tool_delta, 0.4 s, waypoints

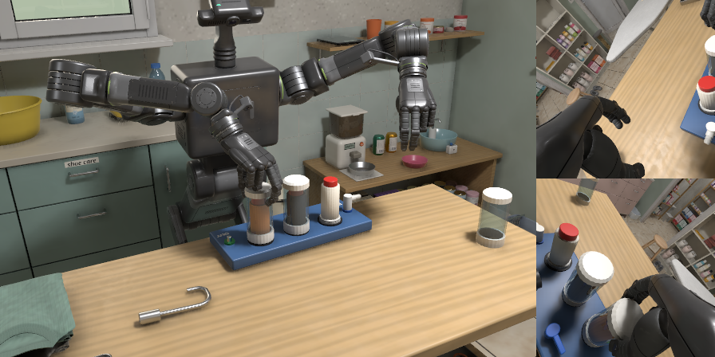R -34 437 953, 0 100 0, 83 0 -56, 49, tips 14 14 124, 23 78 125, 5 78 126, -10 43 56, -22 42 51. L 299 362 1068, 0 100 0, 10 0 99, 60, tips 15 -10 124, 23 -84 126, 6 -84 125, -10 -40 66, -21 -39 60. Camera 576, -1 39 92, 100 3 0

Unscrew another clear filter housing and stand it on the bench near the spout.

R501500499500500472485t504536490i498482497m500482495r500500500l500500500 L500500500500500500501t500501500i500500500m500500500r499500500l500500500
